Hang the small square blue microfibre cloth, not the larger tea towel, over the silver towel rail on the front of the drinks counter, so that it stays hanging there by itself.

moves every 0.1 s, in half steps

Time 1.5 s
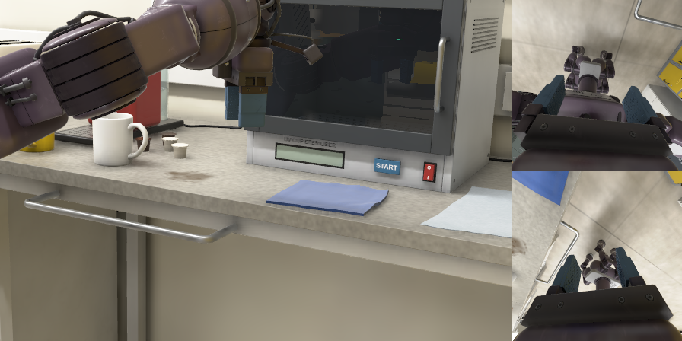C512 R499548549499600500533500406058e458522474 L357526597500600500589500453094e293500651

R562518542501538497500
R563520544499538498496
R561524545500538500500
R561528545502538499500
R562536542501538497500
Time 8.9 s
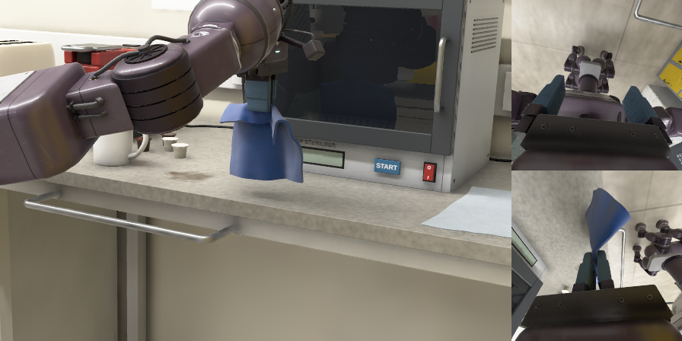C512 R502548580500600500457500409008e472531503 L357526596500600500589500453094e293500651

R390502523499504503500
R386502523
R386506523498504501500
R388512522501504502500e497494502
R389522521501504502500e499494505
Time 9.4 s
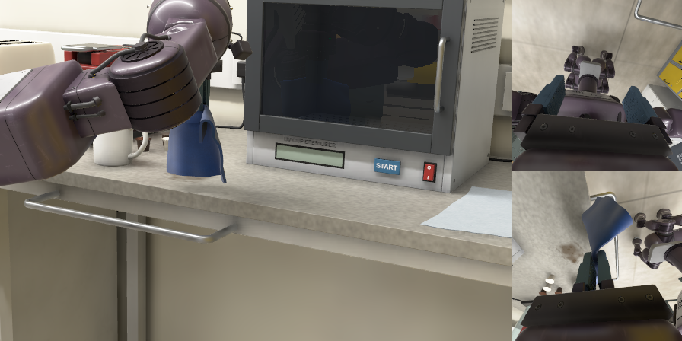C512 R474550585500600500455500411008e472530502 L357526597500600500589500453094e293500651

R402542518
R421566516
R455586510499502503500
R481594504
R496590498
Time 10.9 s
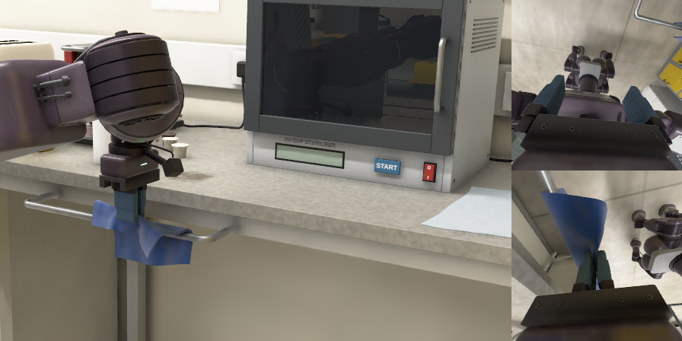C512 R452596571500600500453500412008e467527488 L357526597500600500588500453094e293500651

R499538498
R500522500
R500508500
hold
hold
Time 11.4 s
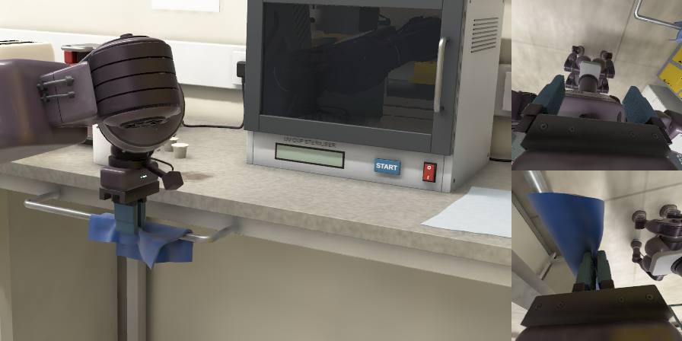C512 R452599571500600500453500412008e467527489 L357526596500600500588500453094e293500651

hold
R500500500500500500521
hold
hold
hold
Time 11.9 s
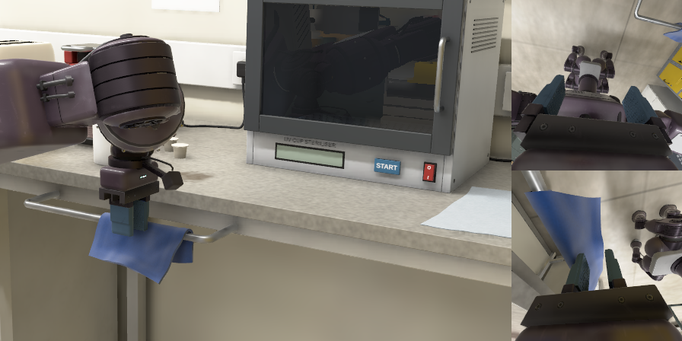C512 R452599571500600500453500411028e467527489 L357526596500600500589500453094e293500651

hold
hold
R500498500
R499496498
R498488497
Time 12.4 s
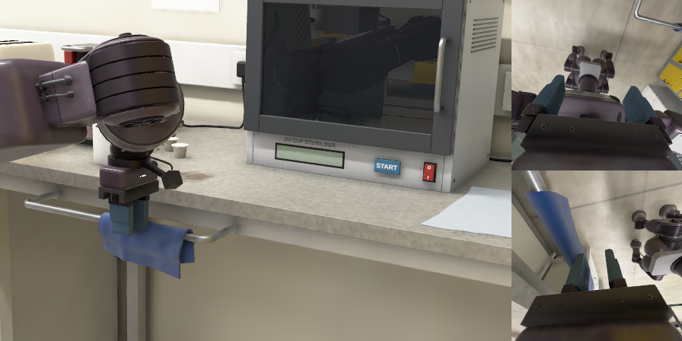C512 R451599571500600500453500411029e467527488 L357526597500600500589500453094e293500651

R496474493
R494458490500500500513e490494478
R492442486
R491428484500500500540
R492416482500500500540
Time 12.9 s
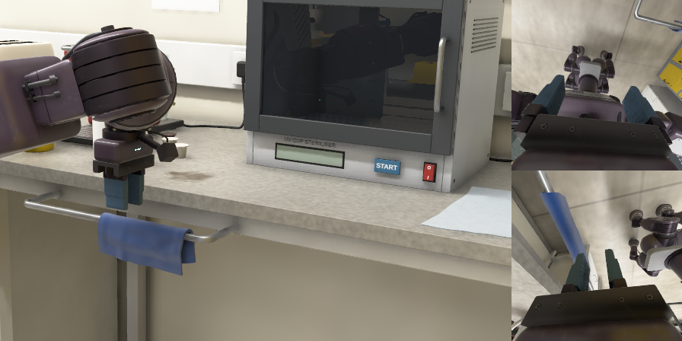C512 R450585567500600500454500411036e464525483 L357526597500600500589500453094e293500651

R490414483500500500540
R492422486500500500540
R494442490500500500537
R497470495
hold
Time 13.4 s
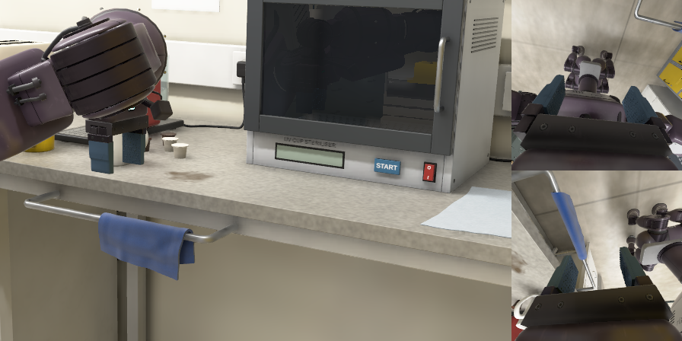C512 R448571564500600501454501411076e460522478 L357526597500600500589500453094e293500651

R500500500498500501500
hold
hold
hold
hold
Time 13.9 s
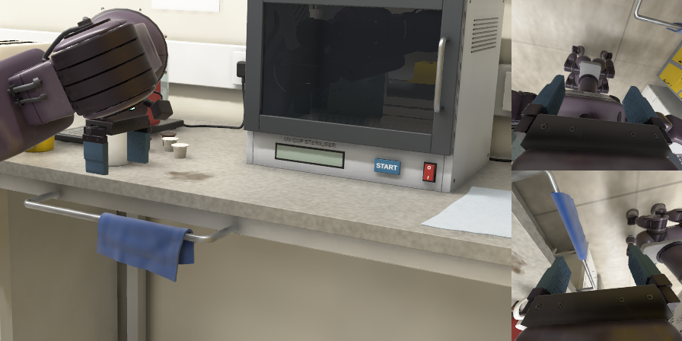C512 R448571564500600500454500411094e460522478 L357526596500600500588500453094e293500651

hold
hold
hold
hold
hold
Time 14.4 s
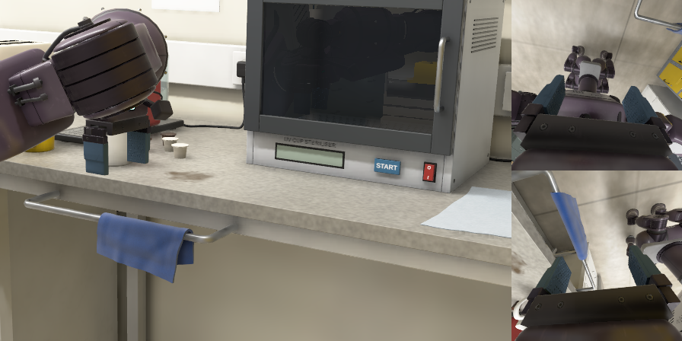C512 R448571564500600500454500411094e460522478 L357526597500600500588500453094e293500651

hold
hold
hold
hold
hold
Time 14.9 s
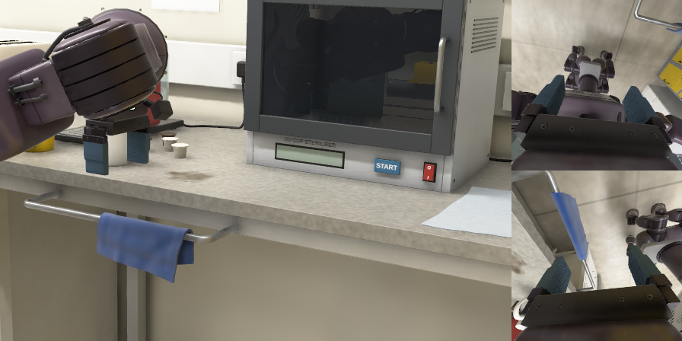C512 R448571564500600500454500411094e460522478 L357526597500600500588500453094e293500651

hold
hold
hold
hold
hold
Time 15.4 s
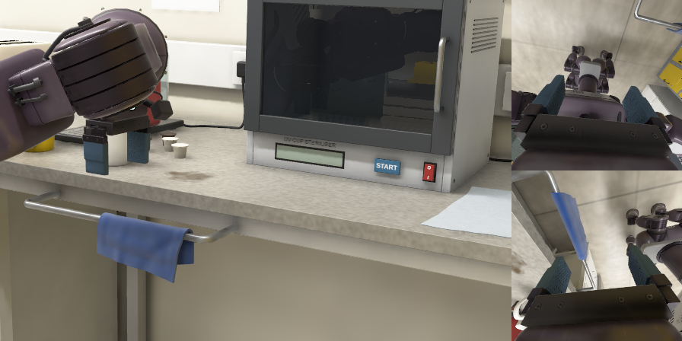C512 R448571564500600500454500411094e460522478 L357526597500600500588500453094e293500651

hold
hold
hold
hold
hold
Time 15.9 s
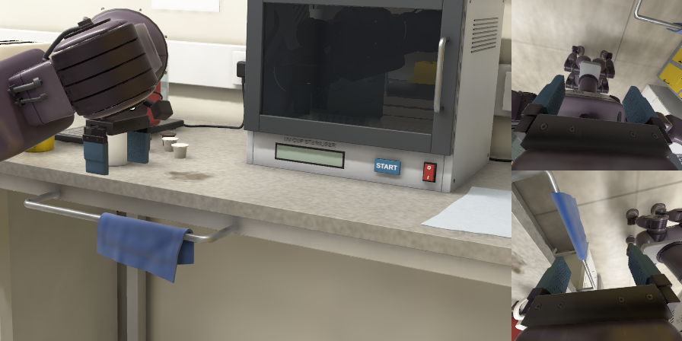C512 R448571564500600500454500411094e460522478 L357526597500600500588500453094e293500651

done
